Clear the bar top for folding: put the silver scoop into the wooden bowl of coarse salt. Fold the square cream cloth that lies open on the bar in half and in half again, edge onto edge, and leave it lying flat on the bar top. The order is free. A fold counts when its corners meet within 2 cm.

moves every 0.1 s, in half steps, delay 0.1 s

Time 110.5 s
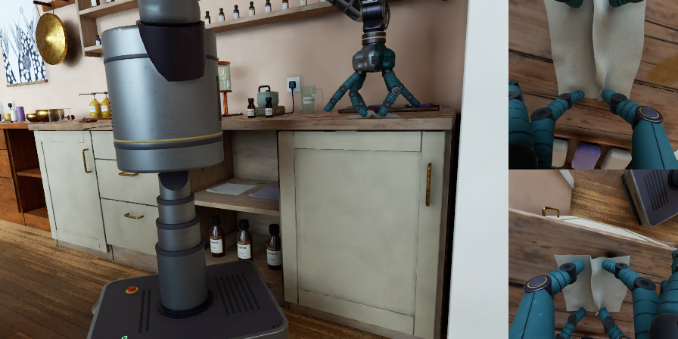C512 R613524588502600502404501529038t500465732i537664706m500532734r463664706e558368515 L626525630498600496404499529038t500535732i537339710m500468735r463336707e532379630

Rt500504500m500496500 Lt500495500m500505500
Rt500504500m500496500 Lt500495500m500505500
Rt500504500m500496500 Lt500495500m500505500
Rt500504500m500496500 Lt500495500m500505500
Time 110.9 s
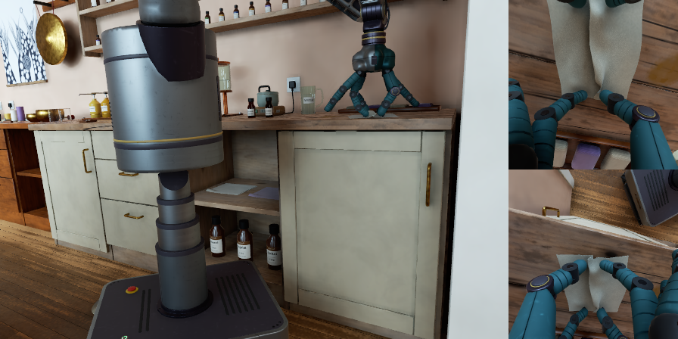C512 R613525588502600502404502529027t500471731i537664706m500526734r463664706e558368515 L626525630497600496404499529025t500528732i537340711m500475735r463336707e532379630

R497504497t500504501m500496501 Lt500496500m500505500
Rt500504501m500496501 L498504498t500496500m500505500
R497504497500502502500t500504500m500496500 Lt500496500m500505500
Rt500505500m500495500 Lt500496500m500505500
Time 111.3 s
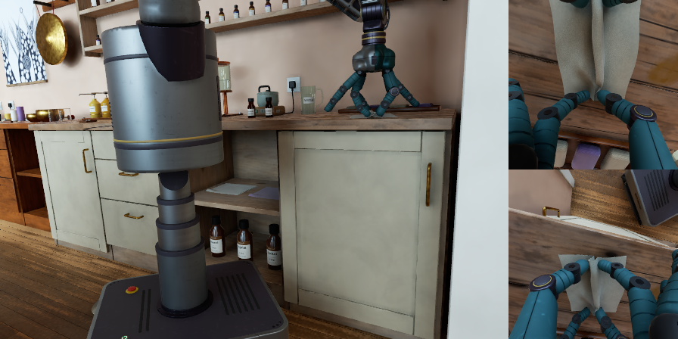C512 R613524588502600502404502529018t500475732i537664706m500522735r463664706e558368515 L625525630497600496404499529014t500523731i537340711m500481734r463336707e532379630

R496506499t500505500m500495500 Lt500496501m500505500
Rm500495500 Lt500497501m500505500
R496504499t500499500m500495500 Lt500497501m500505500
Rt500506498i500498502m500491497r500498502 Lt500496500m500505500
